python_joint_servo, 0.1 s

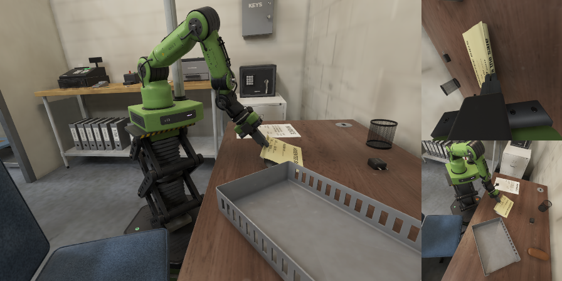R joints -13 61 17 120 3 -38 71, 439 233 47, 53 38 -76, -62 -44 -65, 2. Torso joints 192. Camera 938 -350 357, -77 52 -35, 58 81 -6
arm.servo_j([-0.221, 1.058, 0.301, 2.087, 0.051, -0.665, 1.246])
arm.gripper.move(0.002)
torso.move(0.192)

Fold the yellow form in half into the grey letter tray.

arm.servo_j([-0.267, 1.052, 0.292, 1.985, 0.129, -0.405, 1.323])
arm.gripper.move(0.005)
